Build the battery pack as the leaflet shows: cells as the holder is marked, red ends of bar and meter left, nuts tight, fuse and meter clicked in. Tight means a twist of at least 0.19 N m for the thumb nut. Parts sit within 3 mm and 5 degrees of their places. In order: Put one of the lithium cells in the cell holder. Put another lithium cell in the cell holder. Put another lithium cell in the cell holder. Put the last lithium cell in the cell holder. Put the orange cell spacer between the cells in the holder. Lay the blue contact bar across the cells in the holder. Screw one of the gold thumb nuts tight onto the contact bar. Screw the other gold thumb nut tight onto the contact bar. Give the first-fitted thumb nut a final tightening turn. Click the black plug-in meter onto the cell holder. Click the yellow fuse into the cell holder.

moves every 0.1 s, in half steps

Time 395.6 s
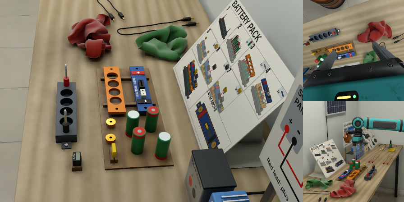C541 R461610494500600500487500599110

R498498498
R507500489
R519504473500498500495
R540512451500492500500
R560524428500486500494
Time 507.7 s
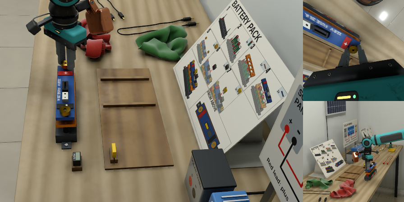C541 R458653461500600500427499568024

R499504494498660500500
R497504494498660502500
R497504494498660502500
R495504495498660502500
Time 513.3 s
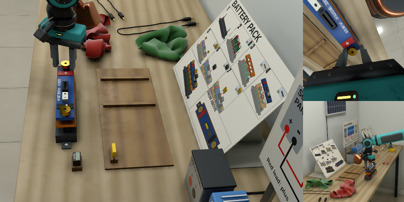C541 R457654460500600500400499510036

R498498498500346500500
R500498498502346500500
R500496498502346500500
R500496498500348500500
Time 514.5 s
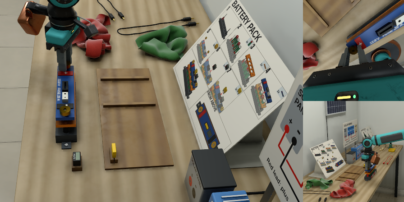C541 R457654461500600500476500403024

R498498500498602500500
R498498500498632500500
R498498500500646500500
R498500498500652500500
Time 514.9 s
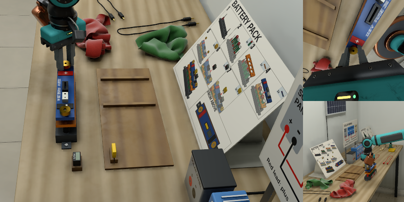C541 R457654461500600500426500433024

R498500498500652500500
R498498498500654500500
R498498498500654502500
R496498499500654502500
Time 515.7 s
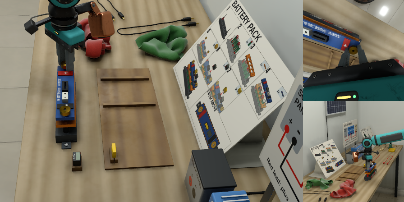C541 R458654461500600501435500576024

R496498497498654502500
R496498497498652502500
R496498497498652502500
R496498499498654502500
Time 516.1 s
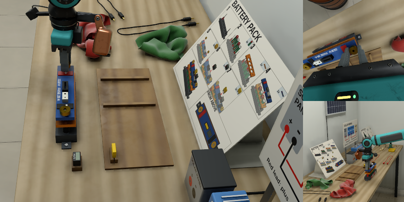C541 R458654460500600501510500599024

R496498499498654500500
R498498498498654500500
R498498498498654500500
R496498499498654500500
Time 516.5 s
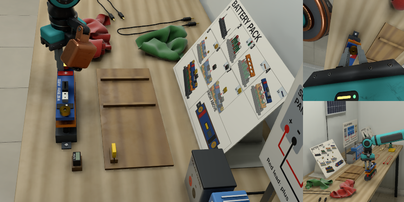C541 R458654460500600500579500562023

R498500498498654500500
R498500498500654502500
R496500499500654502500
R496500497500654502500
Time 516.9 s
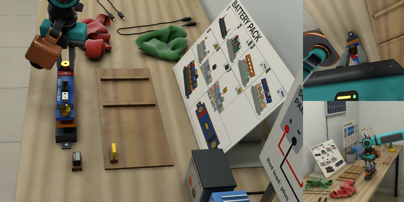C541 R458654461500600500599500486023

R496498497500654502500
R496498497500646502500
R496498497500608502500
R496498497500564502500
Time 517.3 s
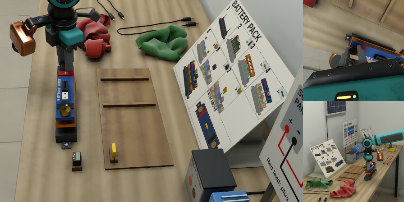C541 R458654460500600500562500422023

hold
hold
hold
hold
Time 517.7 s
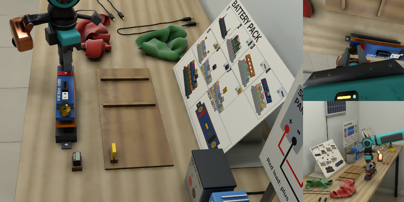C541 R458654460500600500552500415023

R498498498500500500500
hold
hold
hold
R498498498500500500500
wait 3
R498498498500500500514
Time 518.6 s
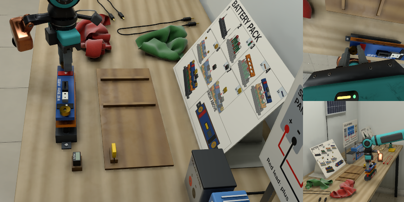C541 R458654460500600500551500414025

R498498498500500500513
R498498500500498500500
R498498500500472500500
R498498500500430500500
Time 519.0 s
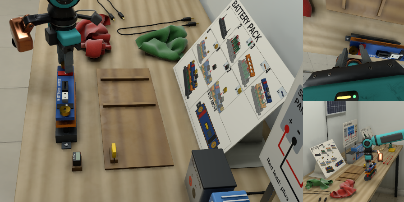C541 R458654460500600500556500417036

R498498498500390500500
R498498498500364500500
R498498498500354500500
R498498500500350500500
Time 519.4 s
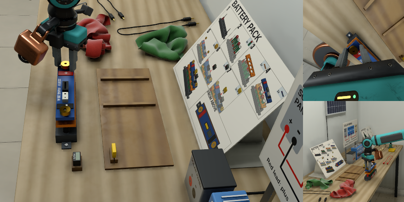C541 R457654460500600500596501470036

R498498500500348500500
R498498500500346500500
R498498498500346498500
R498496498502346498500
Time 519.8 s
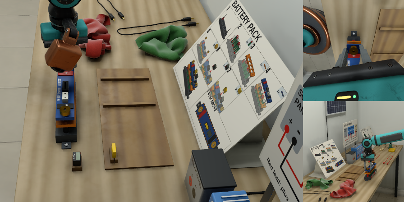C541 R457654460499600500588501548036

R498496498502346498500
R498496500502346500500
R498498500500346500500
R498498500500346500500
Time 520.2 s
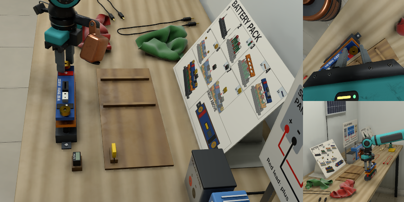C541 R457654460499600500526500597036

R498498498502346498500
R498498498502346500500
R498498498502346500500
R498498498502348500500
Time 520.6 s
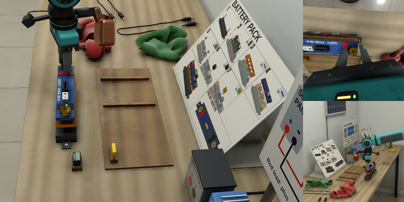C541 R457654460499600500448500585036

R500498498502348500500
R498498498502348500500
R498498500502346500500
R498498500502346500500
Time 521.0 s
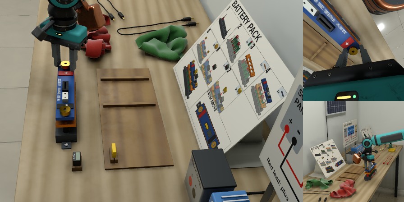C541 R457654460499600500405499532036

R500498500502346500500
R500496498500346500500
R498496498500346500500
R498498498500346500500
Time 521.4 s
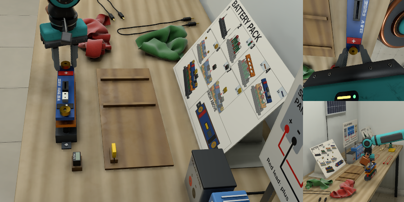C541 R457654460500600500417500445036

R498498498500346500500
R498498498502360500500
R498496500500400500500
R498494500500444500464
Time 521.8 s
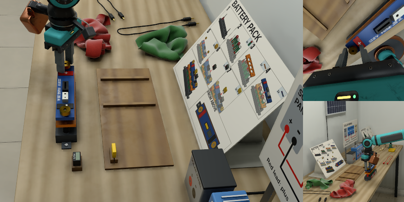C541 R457654460500600500466500406036

hold
hold
R498496498500498500500
R498496498500512500500
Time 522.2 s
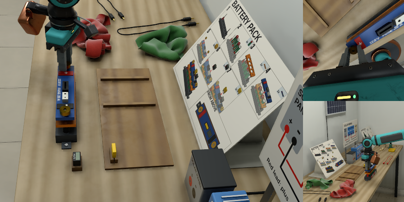C541 R457654461500600500476500403023

R498496498500554500500
R498496498500596500500
R500496498500630500500
R500496498500646500500
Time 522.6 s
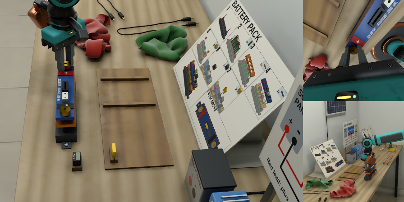C541 R457654461500600500443500418023

R500494498500652500500
R500494496500654500500
R500494496500654500500
R498494496500654500500
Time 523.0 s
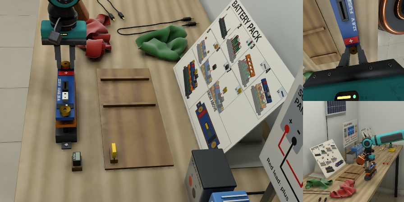C541 R458654461500600500400500493023

R498494496498656502500
R498494496498656502500
R496494497500656502500
R496494497498654502500
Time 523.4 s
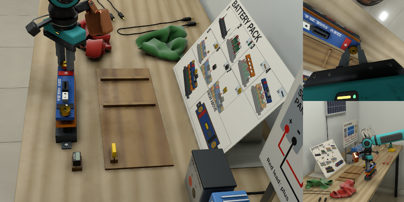C541 R458654461500600500426500568023

R496494497498654502500
R496494497500654502500
R494494497500656502500
R494494497500656502500
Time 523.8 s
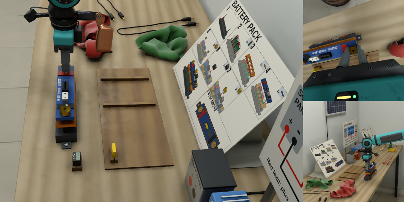C541 R458654460500600500487500599023

R494494499500656502500
R494494499500654502500
R494494499500654502500
R494494499500654502500
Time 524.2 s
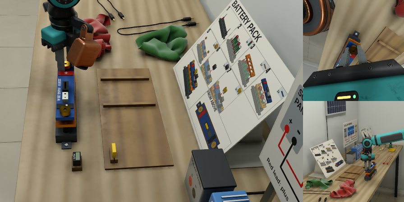C541 R458654460500600500570500571023

R494494501500656502500
R496494500500656502500
R496494500500656502500
R496494500500654502500
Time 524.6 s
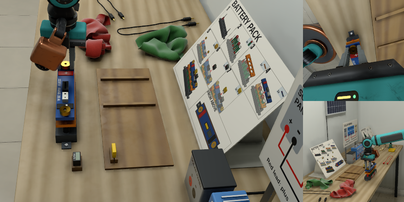C541 R458654460500600500600500498023

R496494500500654502500
R496494502500654502500
R496494502500650502500
R496494502500614502500
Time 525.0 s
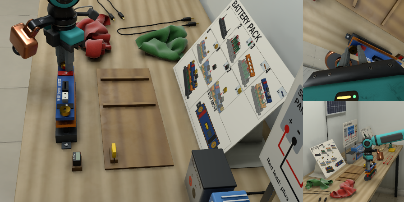C541 R457654460500600500569500427023

R498492502502570502500
hold
R498492500
hold
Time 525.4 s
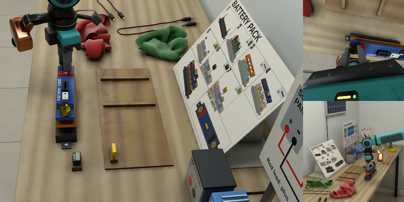C541 R457654460500600500552500415023

hold
R498492500500500500515
R498492500500500500513
R498494500
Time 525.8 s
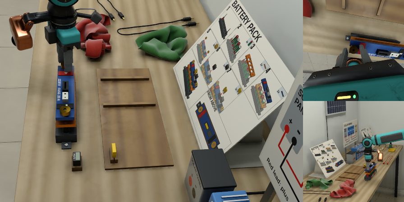C541 R457654460500600500552500414036

hold
R498500500500496500500
R498500498502460500500
R498498498502416500500
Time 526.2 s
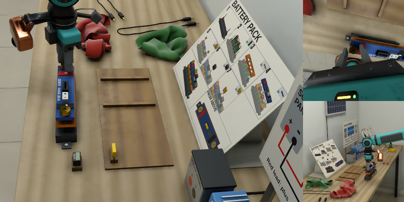C541 R457654461500600500559500419036

R498498498502378500500
R498498500500358500500
R498498500500350500500
R498498500500348500500
